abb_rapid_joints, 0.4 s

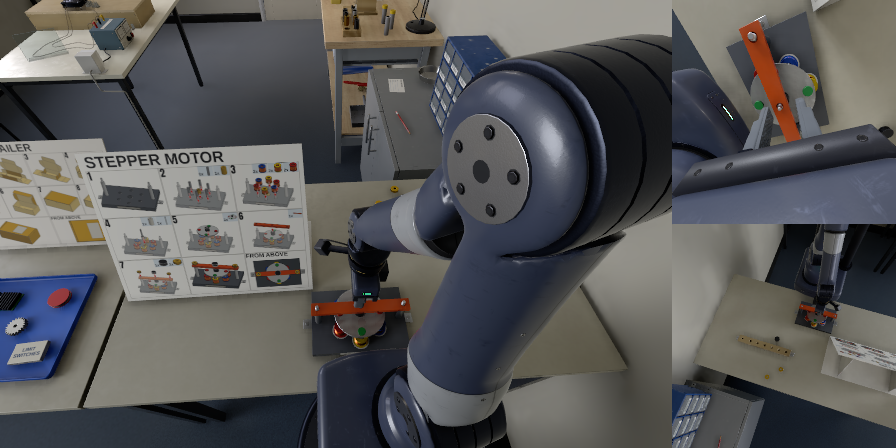R joints -16 17 127 7 38 -77, 288 83 140, -6 6 -100, 100 -4 -6, 34. Torso joints 590. Base. Head -3 53. Camera 14 149 758, 60 -4 -80, -6 -100 0
MoveAbsJ [-16.2,17.2,127.0,6.5,38.4,-76.7], vmax, fine, tool0;
g_MoveTo 33.8;
Set_torso [590.5];
Set_base [0.0,0.0,0.0];
Set_head [-3.5,52.9];

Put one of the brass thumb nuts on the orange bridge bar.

MoveAbsJ [-7.9,25.6,115.8,21.9,50.7,-89.1], vmax, fine, tool0;
g_MoveTo 36.8;
Set_head [-3.4,52.9];
